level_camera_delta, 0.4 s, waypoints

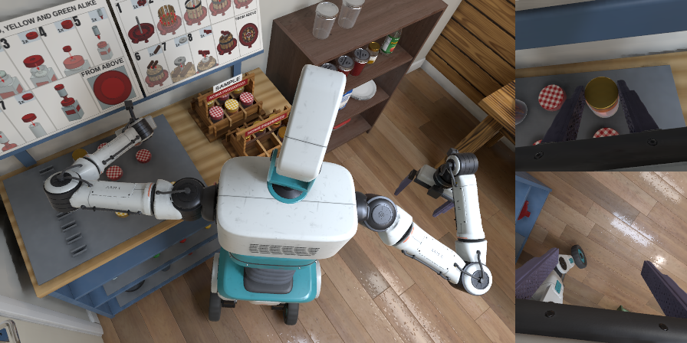R 619 1047 476, 0 100 0, 84 0 -54, 128. L -394 1124 775, -38 76 53, 81 0 59, 50. Base. Camera 2054, 7 88 48, 100 -8 0

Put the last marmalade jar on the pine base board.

R500500500 L655475482495494497491 B500500500
